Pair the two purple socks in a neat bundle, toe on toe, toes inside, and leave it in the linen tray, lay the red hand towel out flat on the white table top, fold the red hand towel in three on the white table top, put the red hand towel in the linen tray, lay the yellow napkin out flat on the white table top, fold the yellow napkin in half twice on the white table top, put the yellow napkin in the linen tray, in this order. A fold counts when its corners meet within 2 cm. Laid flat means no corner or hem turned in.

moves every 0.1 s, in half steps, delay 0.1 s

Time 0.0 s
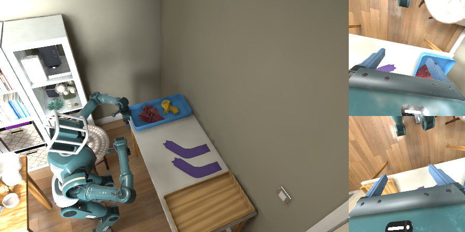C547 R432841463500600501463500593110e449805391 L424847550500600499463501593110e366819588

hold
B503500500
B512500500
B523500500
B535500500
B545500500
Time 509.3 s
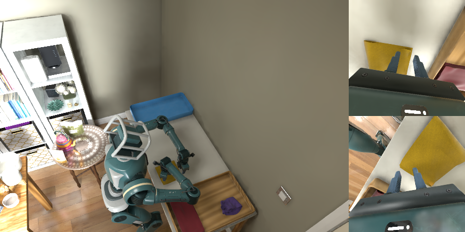C547 R499907473500600501524499597032e540842409 L531906487500600501539501408036e490838548

R489500532 L489500532 B500483500
R487500531 L488500529 B500483500
R488500529 L490500528 B500484500
R488500529 L488502529 B500485500
R490500528 L490502528 B500486500
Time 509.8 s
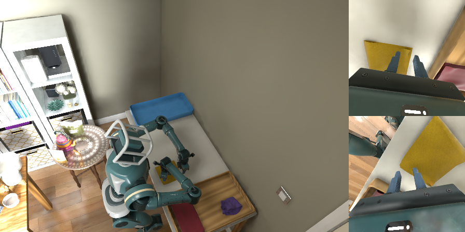C547 R499907473500600501524499597032e542843410 L531906487500600501539501408036e488837547

R491500526 L489500525 B500487500
R491500523 L491500523 B500487500
R492500522 L492500522 B500488500
R492500519 L493500520 B500489500
R493500518 L493500518 B500490500
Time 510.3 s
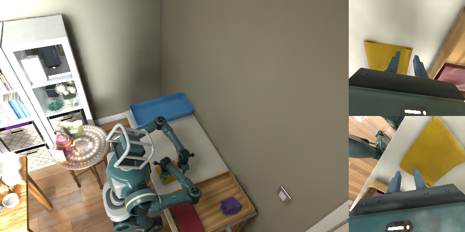C547 R499907473500600501524499597032e543844411 L531906487500600501539501408036e487837546

R494500516 L493500518 B500491500
R497500513 L494500513 B500493500
R494500510 L497500510 B500494500
R495500509 L497500510 B500496500
B500497500
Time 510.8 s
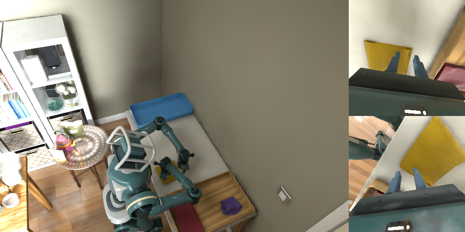C547 R499907473500600501524499597032e543844411 L531906487500600501539501408036e486837545

R500500503 L497500503
hold
hold
hold
hold
L498500506500496500500
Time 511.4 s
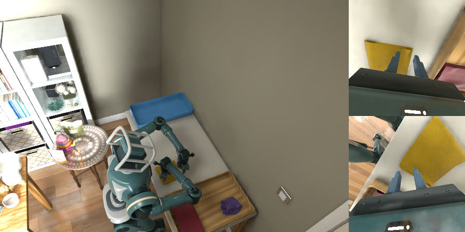C547 R499907473500600501524499597032e543844411 L531906487500600501539501408036e485836545

R500500500500502500500 L495498512500492500505
R503498500500504500500 L492496519499486502500
R504498498500506500500 L491496523499480502500
R506498500500506503500 L489496525499476502497
R506500500500508503504 L489496525499474502500
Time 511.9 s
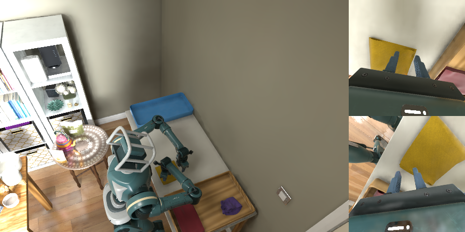C547 R499906473500600501527499596032e543844410 L529906491499600500550501413039e482836547

R507500501502510501500 L489498525499474502500
R507498501502510501500 L489500525500474503500
R506498500500510503500 L491500523497472503500
R508498499500512503500 L491500523497470503503
R508498499502514501500 L488500527497466503500
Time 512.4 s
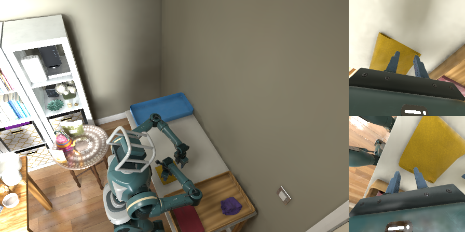C547 R501906473497600502536499593036e544844408 L527905497497600498570501428038e477836552

R510498501502514501500 L488500527497464503500
R509500502500512503500 L488500527497464503500
R510500503500514503504 L487500528496464502500
R513500506502516501500 L487500528496462502500
R516500509503516503500 L488502527496460502503
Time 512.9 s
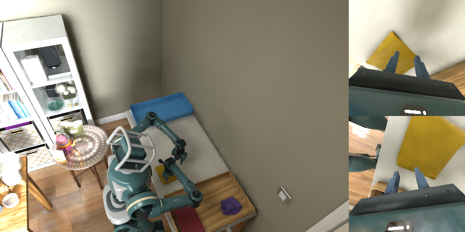C547 R504906473496600503547499588040e544845406 L524905505496600494589501455041e470837557

R524500512503518505500 L489502525496462502500
R530500515503520505500 L488502524496462502504
R534500516502522504500 L488500521496462502500e473494514
R537500518503524505504 L488500521496464502500
R539502519505526504500 L490500521497466500500
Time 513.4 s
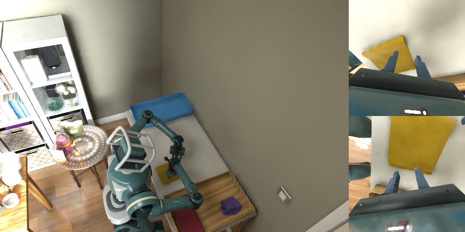C547 R512906477493600506563500578040e545846403 L521905511498599489599501489045e462837561

R540502518505526504503 L491502516497466500500
R537502518505524504500 L491502514497468500500
R537500518503522503500 L494502510497472500500
R530500517503520503500 L495502506498476499500
R527500515503516500500 L495502503500478500500
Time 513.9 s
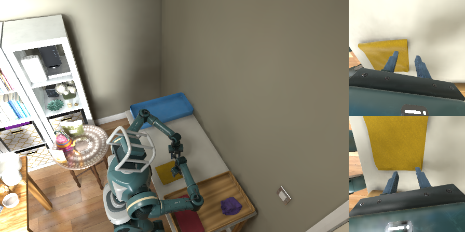C547 R522906482491599512578500562045e545847401 L519906515501599486598501518045e456837563

R522504514501516498500 L496504502500478500500
R520504514500514500500 L497506500500480500500
R518504513500514500500 L497508497500482500500
R518504513500512500500 L495510496500484500500
R515506513500512500500 L497510497500486500500
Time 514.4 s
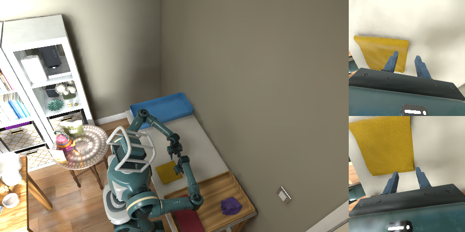C547 R528907485493599513586499551045e545848403 L518907515504599487593501536045e454838564

R512506513500510500500 L497510497500486500500
R508504509500506500500 L497508497500490500500
R506504505500504500500 L498506499500494500500
L500504500
hold
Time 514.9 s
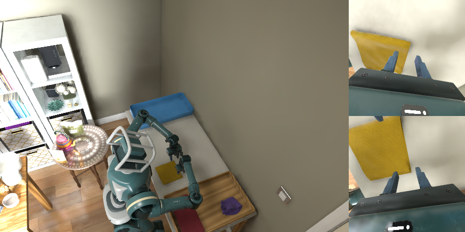C547 R531908488493599514589500545045e544848405 L517909514505599487590501544045e453839564

hold
hold
R500508500 L500506500499500502500
R500516500499500502503 L500516500499500504496
R500526500499500504500 L502528501498500506500
R500534500498500506496 L504534501498500506500
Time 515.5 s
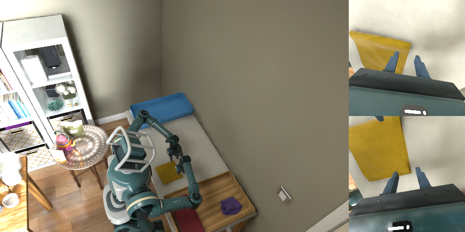C547 R531910488493599513589501545049e544849405 L517912514503599487589503545041e454840564

R499536502 L504534501499500504500
R499532502499500502500 L502530501499502504500e511506496
R500526500 L499524502
R501520498 L499520502500500500503
R500516500 L500518500
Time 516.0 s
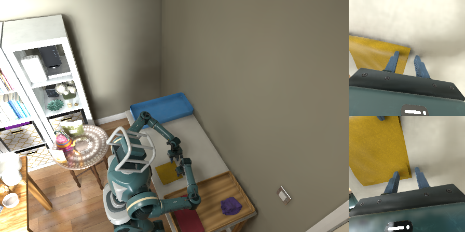C547 R531919488490599512589503545041e542854406 L518920515499599485590507544041e457843562

R499516502 L500518500500500500496
R500514500 L500512500
R500508500499500502496 L498510499500500500495
R498506499
R498506499500500500495 L497506500500500500496
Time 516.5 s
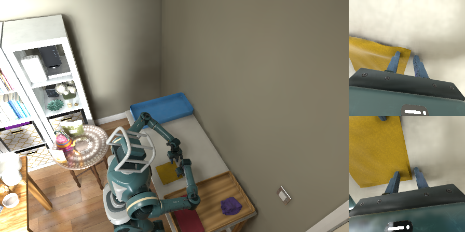C547 R530921488489599512589504545038e541855406 L517922514499599485590507544036e457844562

R497506497500500500500 L496506499499500502500
R497506497499500502496 L496506499499500502496
R497506497 L496506499
R497506497499500502496 L496506499500500500496
R495506496 L494506498500500503500
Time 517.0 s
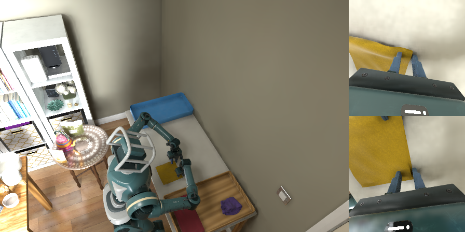C547 R529921487488599511589505545026e541855406 L517922514498599484590508544025e457844562

R495506496499500502495 L496506499500500503496
R495506496 L496506499499500502500
R495506496499500502496 L494506498499500502495
R495506496499498504500 L494508498497500503500
R495506496 L494508498
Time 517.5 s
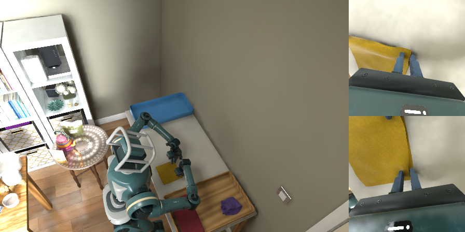C547 R528921487487599511589506545018e541856406 L516922513497599484589510544017e457844562

R495506496497500503497
hold
hold
hold
R500506497498498506500
R500504497495498509505 L496506499499500502503
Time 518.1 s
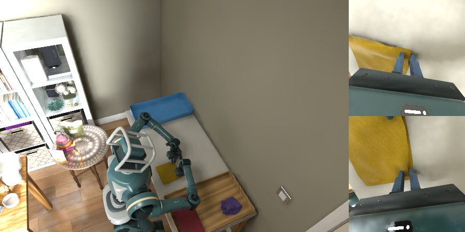C547 R528921487486598510589508546015e541856406 L515922513496599483589511543017e457844562

R500504500 L497504500500500500500
R504504501499500502507 L502502501503500497505
L503500503504500495500
R506504500501502498500 L503498503
R506498500 L503494503
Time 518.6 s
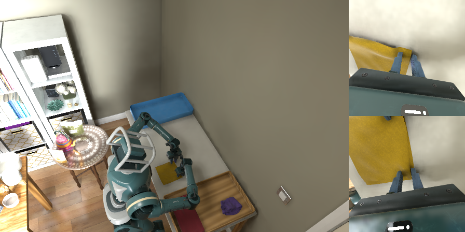C547 R528921487482598508588512546024e541856407 L516922513498599485590509544025e456844562

R503492500498500499504 L502488501501500498505
R503484500 L500484500
R500482500500500500503 L500482500500500500504
R501486498500504500500 L500486500
R501490498500508500504 L500492500500500500504
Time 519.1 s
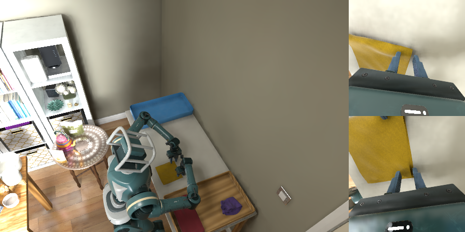C547 R529918487483598508588511546031e542854407 L516919514498599485590508544034e456843562

R503492500501516498500 L500494500
R502494501503522500505 L500494500502500501505
R503496500503528500500 L497496500
R504496498501532498505 L497496500503500503505
R506496500501536498500 L497496500
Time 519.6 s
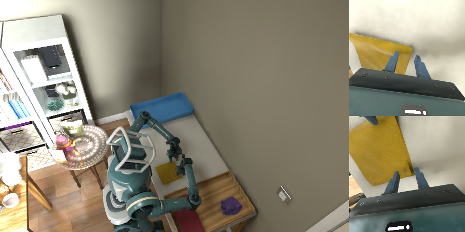C547 R529916487485598512594510531040e542854404 L516917514498599486590508544043e456842563

R504496501503538497505 L498496499504500501505
R506496500501538498500 L497498500504500501500
R504496498501538498504 L496498499503500503504
R506498500500538497500 L496498499503500503500
R503498500500534497503 L497498500503500503500
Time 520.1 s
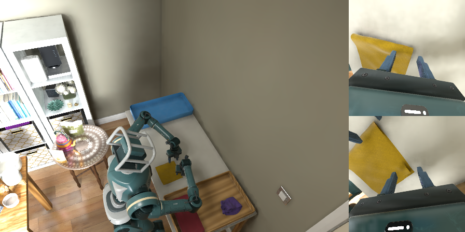C547 R531915486492598517600508497054e543854401 L515916514496599489589508544057e457841562

R504498501501530498500
R504498498501524498500 L500498500502500501503
R503500500501518498500 L498498499
R503500500500512497500 L498500499502500501500
hold
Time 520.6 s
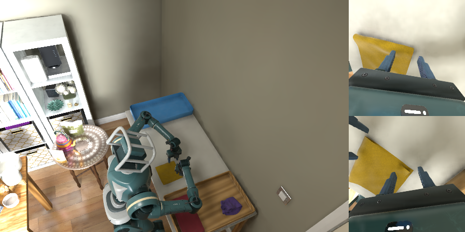C547 R532914486499598519596507473057e543855400 L514915514495599491589509544060e458841562

R500500500500500500504
hold
hold
R500500500500500500497
hold
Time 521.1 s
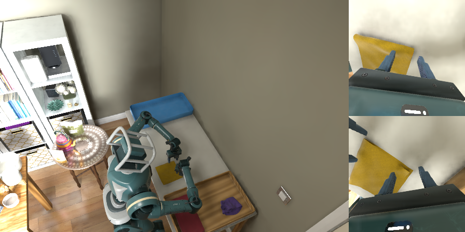C547 R532915486500598519595506470061e543855400 L514916514494599491589509544060e458841562

hold
hold
R498504499496500502500 L500504500
R498508499490500505494 L498508499
R500514497486500507500 L500516497500498500500
R501518496485500508500 L498520496
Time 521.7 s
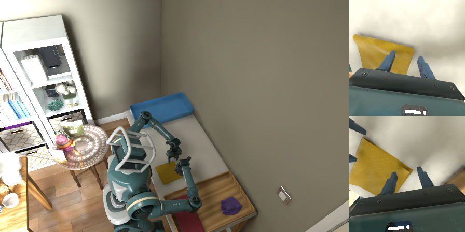C547 R532915485498599516595507470052e543855402 L514916514494599491589509544060e458841562

R500520494486498507500 L498520496
R500518497490500505500 L498518499500498500500
R500516497495500503500 L500516500
R500514500497500500503 L500516500
R500512500 L500512500
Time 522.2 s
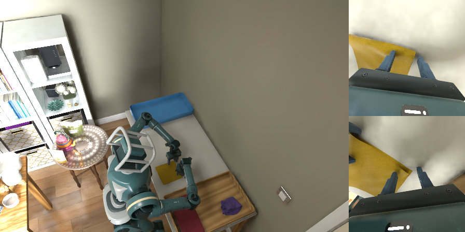C547 R532920484493600506595509470052e541856406 L514921513494599491588509546060e459844561

R500508500500500500492 L499508502500500500496
R500506500 L497506500
R496506502500500503490 L494504498499500502494
R490504502 L493504496497500503500
R487504502502500504496 L491504495497500503495
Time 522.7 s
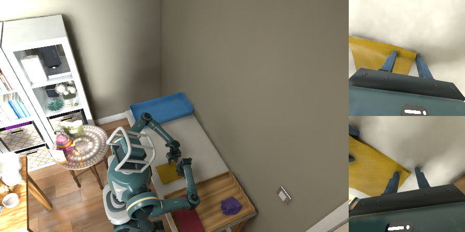C547 R533922484493600505595508469042e541856407 L514923513495600492588508546051e459844561

R489504504 L488504495499500504500
R489504504502500504495 L488504495498500506495e503494500
R489504504503498505500 L490504497
R490504502502498507496 L491504495497500503494
R487504502 L490504494498502506500
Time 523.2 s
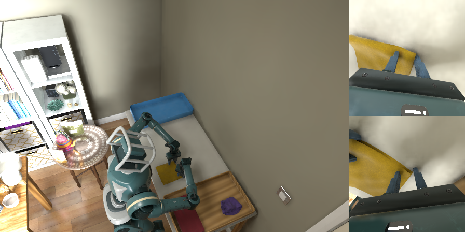C547 R532921485492599506595510470034e541857407 L513923512493599491588510546042e459843561

R487504502500500506497 L488504495
hold
R493504502502500504500
L494504498
hold
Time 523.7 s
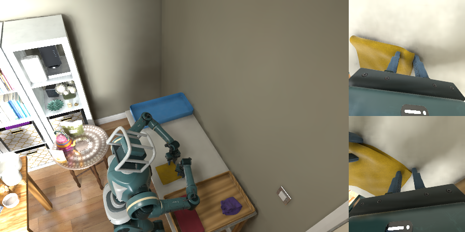C547 R531921485489599507595512470028e541857407 L512922512492599490589512545036e459844561

R493504502500500503497 L494504498497500503495
R493504502502500504500 L494504498
R493504502503500505496 L493504496496500505490
R490504502 L490504497498500506500
R489504504502500507496 L491504498498500506495
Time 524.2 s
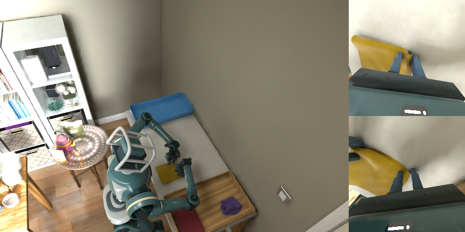C547 R530921485488599508594514470022e541857406 L511922511490599489588514545026e459844561

R489504504504500508500 L490504497496500507500
R490504502504500508497 L494504498496500507500
R493506502 L494504498
hold
R496506502500500503500
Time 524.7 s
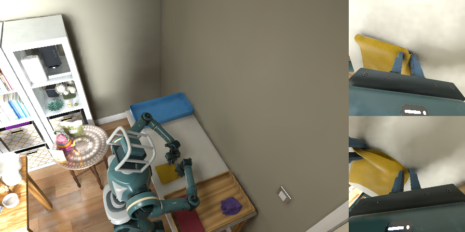C547 R529921485484598509594518470016e540858406 L510922511487598487588518545022e459844561

hold
hold
R496506502502500501505
R493506502502500504497 L494504498499500504495
R496506502502500504500 L493504496498500506500
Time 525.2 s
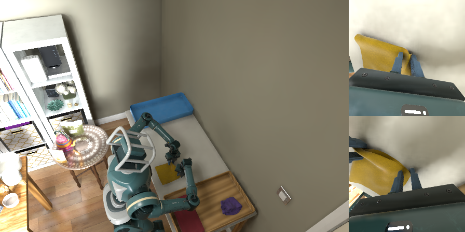C547 R529921486483598509594519470021e540858406 L510922511487598487588518545022e459844561

R493506502502500507490 L493504496496500507493
R490504502 L493504496496500507500
R490504502502500504497 L493504496496500505496
R490504502 L490504497
R496502502500500500504 L493502499499500502500
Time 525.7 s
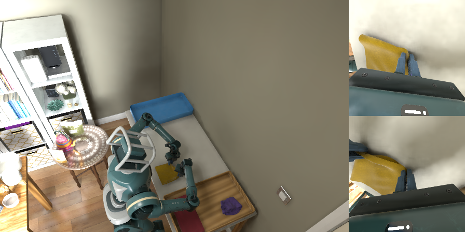C547 R528922486480598510593522471004e540859405 L508922510482597485587523544010e460844561

hold
hold
R499502502502500501495 L500504500500500500495
L500504500500500500495
hold
